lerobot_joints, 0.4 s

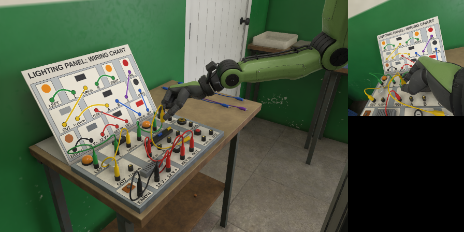R joints -12 8 94 -24 72, 493 -193 962, 57 50 -65, 66 -75 -1, 0, tips 15 37 125, 16 58 127, 7 45 63, -10 44 55. Torso joints 938. Camera 487 516 1332, -3 -88 -47, -100 3 1
{"j1.pos": -11.9, "j2.pos": 8.2, "j3.pos": 94.0, "j4.pos": -23.9, "j5.pos": 72.5, "grip.pos": 0, "thumb_x.pos": 14.9, "thumb_y.pos": 37.2, "thumb_z.pos": 124.8, "index_x.pos": 15.8, "index_y.pos": 58.3, "index_z.pos": 127.1, "middle_x.pos": 6.7, "middle_y.pos": 45.1, "middle_z.pos": 62.7, "ring_x.pos": -9.8, "ring_y.pos": 43.6, "ring_z.pos": 55.3, "t1.pos": 938.4}

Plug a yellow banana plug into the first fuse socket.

{"j1.pos": -8.8, "j2.pos": 7.2, "j3.pos": 83.9, "j4.pos": -17.4, "j5.pos": 71.3, "grip.pos": 0, "thumb_x.pos": 17.2, "thumb_y.pos": 53.9, "thumb_z.pos": 118.9, "index_x.pos": 18.5, "index_y.pos": 41.1, "index_z.pos": 121.2, "middle_x.pos": 6.7, "middle_y.pos": 44.9, "middle_z.pos": 63.4, "ring_x.pos": -9.8, "ring_y.pos": 43.7, "ring_z.pos": 55.4, "t1.pos": 938.4}
